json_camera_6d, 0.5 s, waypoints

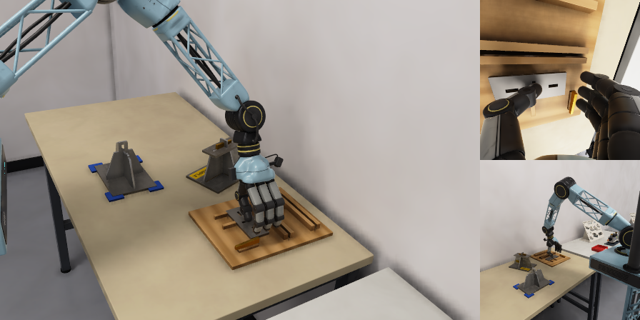R 45 156 1261, 12 97 20, 50 12 -86, 69, tips 0 -47 176, 30 45 178, 0 45 178, -30 45 178. Camera 1614, 6 -88 -48
{"arm": {"position": [0.045, 0.156, 1.261], "rotation": [0.858, -0.200, 0.473, 0.501, 0.117, -0.858], "gripper": 0.069, "thumb": [0.000, -0.047, 0.176], "index": [0.030, 0.045, 0.178], "middle": [0.000, 0.045, 0.178], "ring": [-0.030, 0.045, 0.178]}}

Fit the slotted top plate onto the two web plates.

{"arm": {"position": [0.064, 0.154, 1.266], "rotation": [0.858, -0.199, 0.474, 0.500, 0.105, -0.860], "gripper": 0.070, "thumb": [0.000, -0.048, 0.176], "index": [0.030, 0.046, 0.178], "middle": [0.000, 0.046, 0.178], "ring": [-0.030, 0.045, 0.178]}}
